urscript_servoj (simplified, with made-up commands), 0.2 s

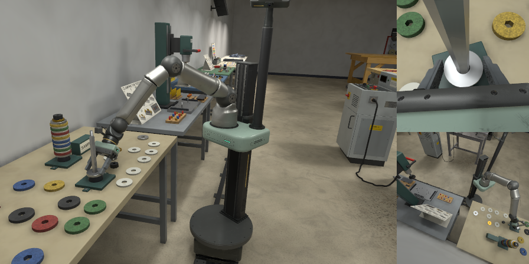R joints 9 58 -4 83 98 26 60, 777 -64 58, 68 27 -68, 36 -93 0, 67. Torso joints 542. Base. Camera 1192 971 601, -66 -68 -33, -72 69 3
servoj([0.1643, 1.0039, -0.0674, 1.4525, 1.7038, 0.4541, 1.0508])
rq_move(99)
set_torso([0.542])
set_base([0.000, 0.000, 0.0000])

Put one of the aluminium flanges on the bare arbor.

servoj([0.1639, 1.0042, -0.0675, 1.4523, 1.7025, 0.4532, 1.0528])
rq_move(122)
set_base([0.000, 0.000, -0.0003])
